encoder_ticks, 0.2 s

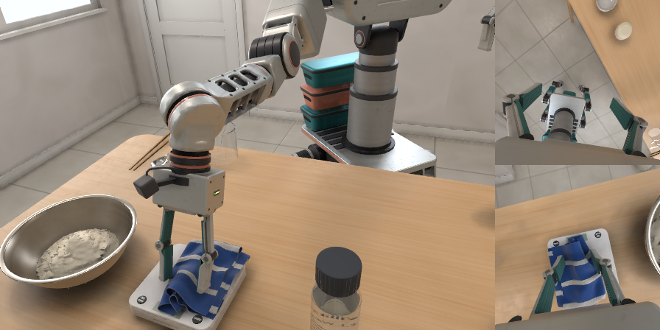R joints 62 35 34 33 141 91 -29, 622 -822 60, 25 -25 -93, -71 -71 0, 60. L joints 120 7 -102 89 -94 99 -132, 495 -19 284, 0 0 -100, 0 -100 0, 144. Torso joints 251. Camera 1090 -860 534, -81 28 -52, 37 93 -7
2759,2448,2436,2425,3651,3078,1714,60,3414,2127,884,3064,976,3172,542,144,251

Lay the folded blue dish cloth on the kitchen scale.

2760,2438,2441,2423,3654,3051,1729,51,3414,2127,884,3065,976,3172,542,144,251
